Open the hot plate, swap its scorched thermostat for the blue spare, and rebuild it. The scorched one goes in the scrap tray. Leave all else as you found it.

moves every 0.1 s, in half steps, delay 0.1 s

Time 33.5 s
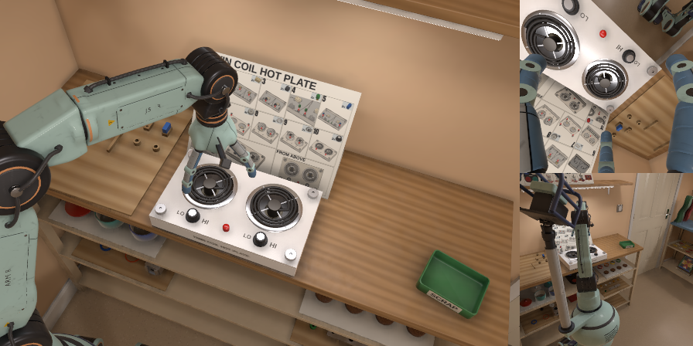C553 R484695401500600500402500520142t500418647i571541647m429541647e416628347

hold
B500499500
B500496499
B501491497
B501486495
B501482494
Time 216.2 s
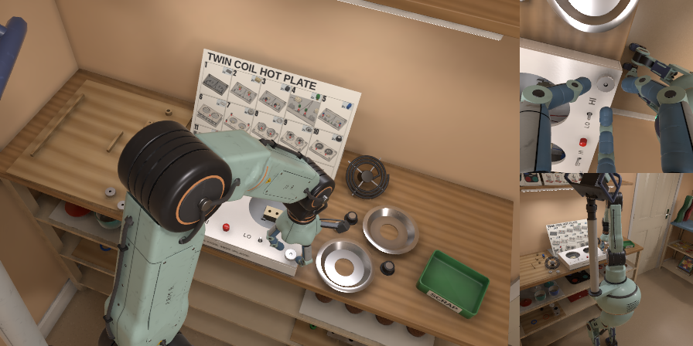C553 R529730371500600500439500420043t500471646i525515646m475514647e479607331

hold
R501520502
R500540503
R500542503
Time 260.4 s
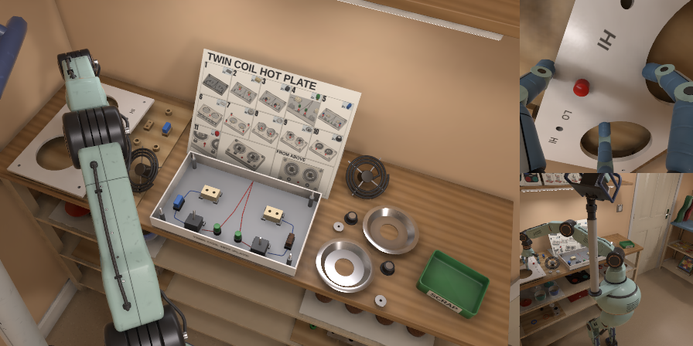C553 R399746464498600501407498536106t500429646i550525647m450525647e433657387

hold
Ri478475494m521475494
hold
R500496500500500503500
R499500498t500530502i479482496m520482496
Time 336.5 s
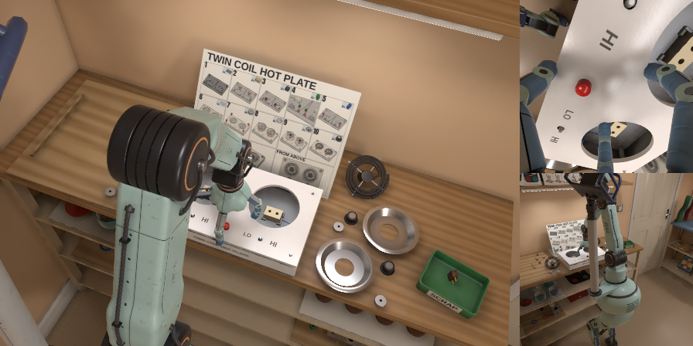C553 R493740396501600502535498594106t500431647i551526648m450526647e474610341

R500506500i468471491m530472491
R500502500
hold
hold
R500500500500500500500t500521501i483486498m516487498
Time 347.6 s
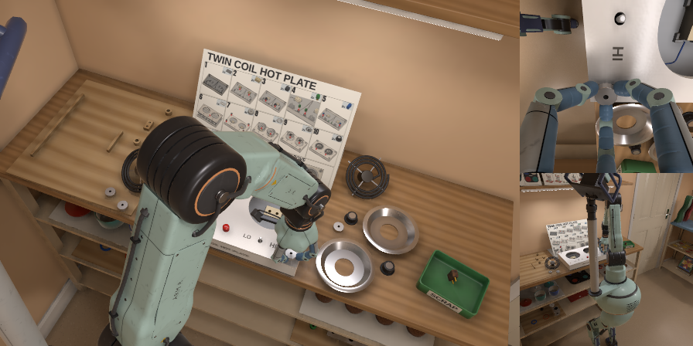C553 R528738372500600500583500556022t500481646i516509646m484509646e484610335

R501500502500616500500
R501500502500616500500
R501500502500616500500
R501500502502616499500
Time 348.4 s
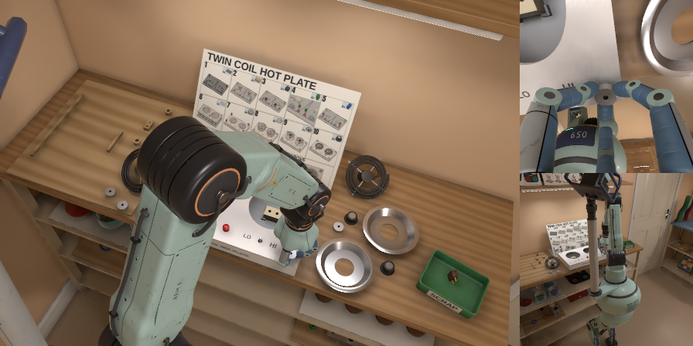C553 R528738372500600500540500408022t500481646i515509646m483509646e484610335

R501500502500616500500
R501500502500616500500
R501498502500606500500
R501498502500568500500
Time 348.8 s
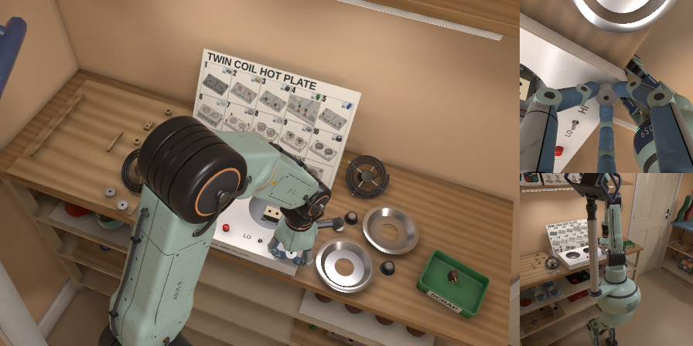C553 R528738372500600500456499410022t500482645i516510646m483510646e484610335

hold
Rt500514493i482488489
hold
Rt500511495i486491492m514491492
R501500502502496499500t500504499i495497498m505497498
R501500502502490499500t500499500i501501500m499500500
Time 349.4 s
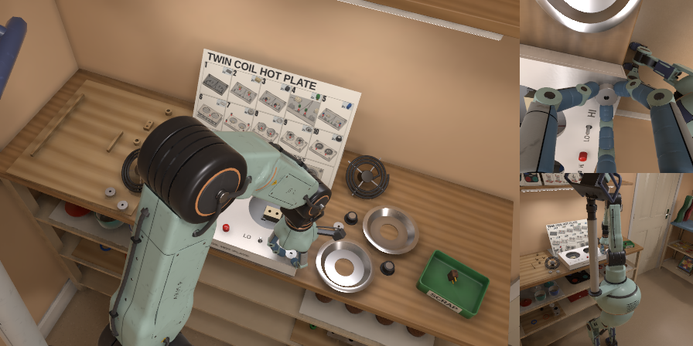C553 R528738372499600499439499421022t500482645i516510646m484510646e484610335

R500496500500478500500t500497500i502501500m497501500
R500496500500464500500t500495500i504502500m496502500
R500498500500434500500
R500498500500402500500t500498500
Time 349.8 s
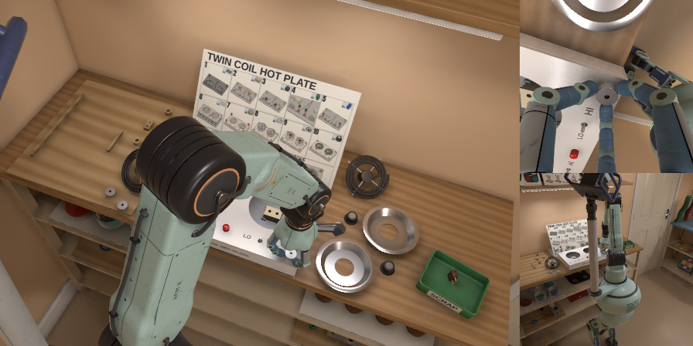C553 R528737372500600500452500412028t500479646i518512647m481511646e484610335

R500500500500388500500t500499500i503501500m498501500
R502500499500386500500t500498501
R502500499500388500500
R500500500500386500500t500498501m499501500
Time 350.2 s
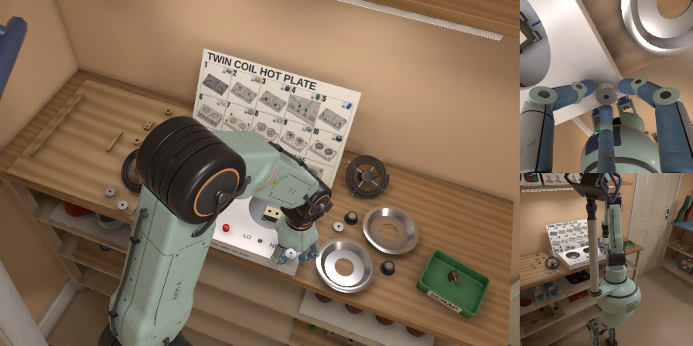C553 R528737372499600500529500404034t500476646i522513647m478513647e484610335

R500500500500384500500
R500500500502386499500t500499500
R500500500502386499500
R500500500500386500500
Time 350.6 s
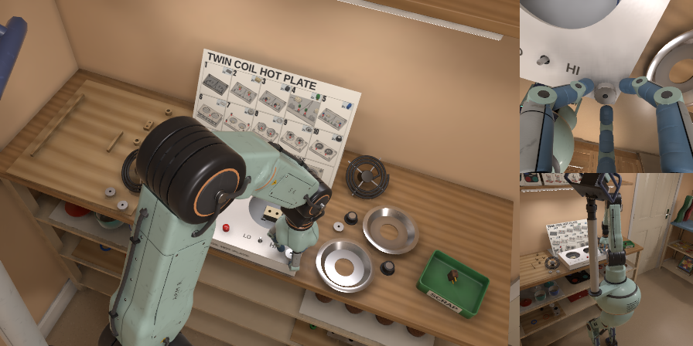C553 R528737372500600500592500460037t500474647i522513647m477513647e484610335

R500500500500386500500
R500500500500386500500
R500500500499386498500
R500500500499386498500
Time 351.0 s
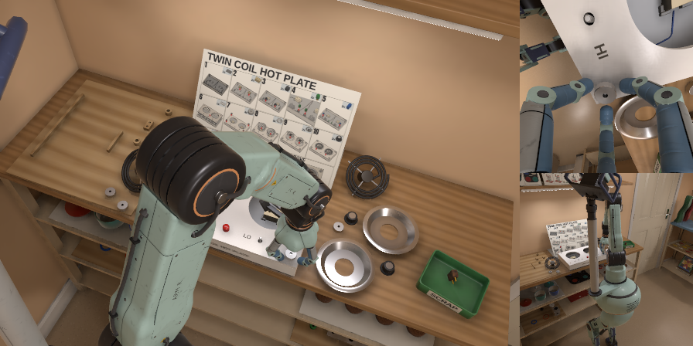C553 R528737372499600500590500544037t500474647i522513647m477513647e484610335

R500500500500384500500
R500500500500386500500
R500500500500384500500
R500500500500386500500
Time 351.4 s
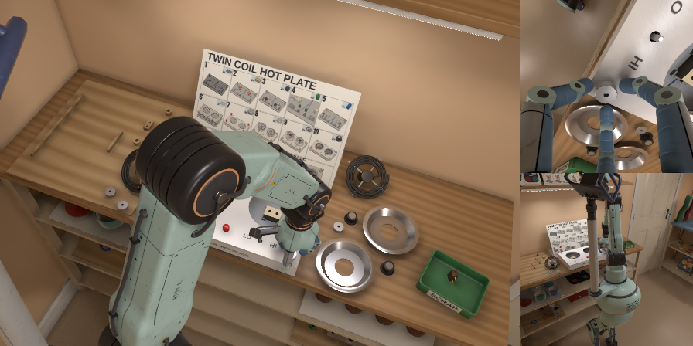C553 R528737372500600500524500597037t500474647i522513647m477513647e484610335

R500500500499386498500
R500500500499388498500
R500500500500386500500
R500500500500386500500
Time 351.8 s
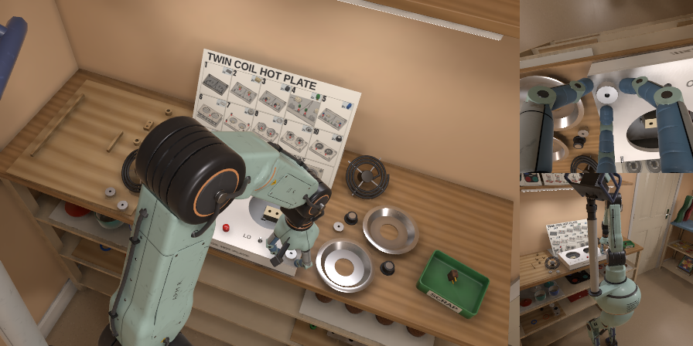C553 R528737372500600500442500581037t500474647i522513647m477513647e484610335

R500500500500386500500
R500500500500384500500
R500500500500386500500
R500500500502394499500
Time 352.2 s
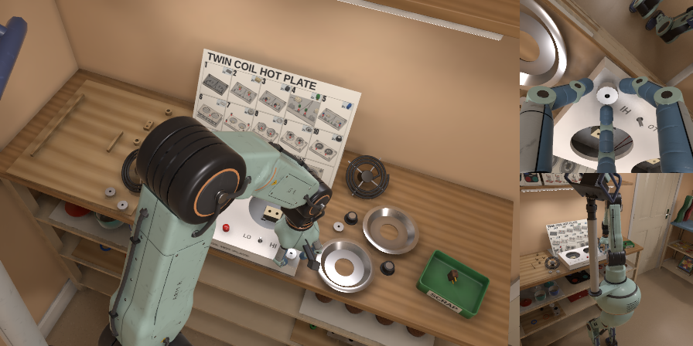C553 R528737372499600500400499508037t500474647i522513647m477513647e484610335

R500500500502434499500
R500500500499476498500
hold
hold
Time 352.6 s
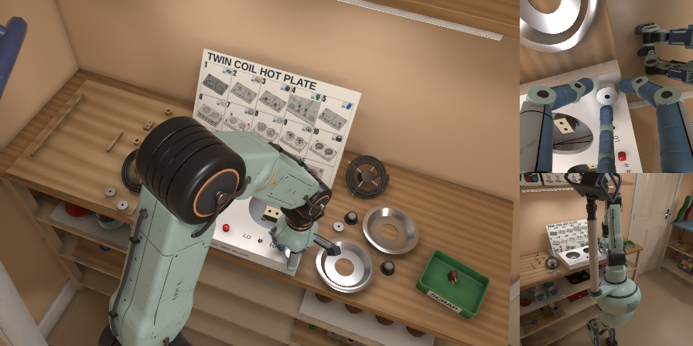C553 R528737372500600500409500458037t500474647i522513647m477513647e484610335

R499500498501506502500t500506500i495497500m505497500
R497500500501510502500t500512500i490494500m510494500
R497500500500512500500t500512500i490494500m510494500
R499500498500522500500t500503499i496498499m504498499
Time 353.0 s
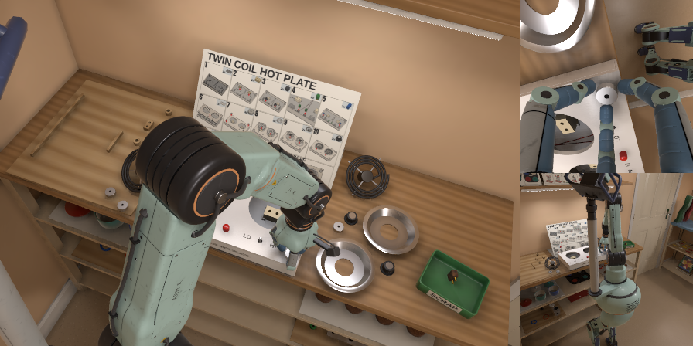C553 R528737372499600500408499461028t500479647i519511647m481511647e484610335

R499500498500560500500t500507496i491495494m508495495
R500502500500596500500t500513492i483491489m515491490
R500502500500612500500t500516491i480489488m519488488
R500500500501614502500m518489489
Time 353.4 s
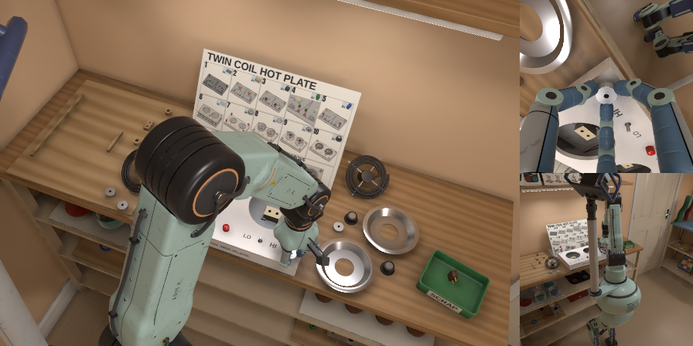C553 R528737372500600500400500503022t500481647i517509646m484510646e483610335

R500498500501614502500i481490489
R500498500498616501500
R498498501498616501500t500514493
R500498500500616500500
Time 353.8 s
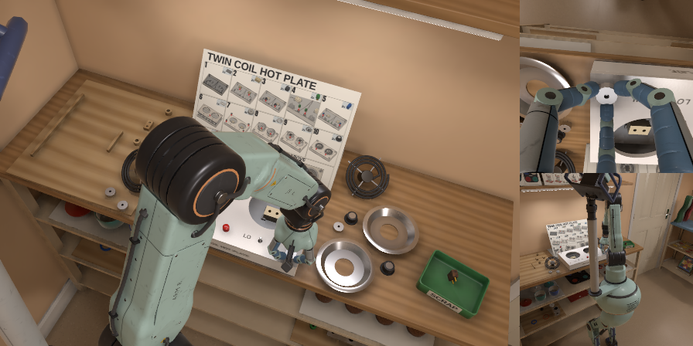C553 R528737372500600500438500579022t500482646i517509646m484510646e484610335

R500498500500616500500
R500498500501616502500
R500498500501618502500
R500498500500616500500
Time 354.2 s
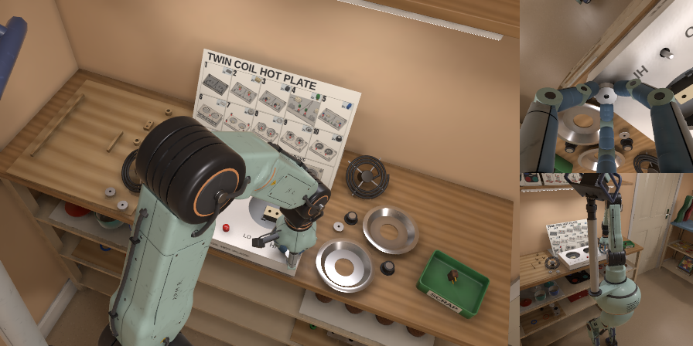C553 R528737372500600500521500598022t500481646i517509646m484510646e484610335

R500498500500616500500m517488490
R500498500501614502500
R500498500501616502500
R500498500500616500500
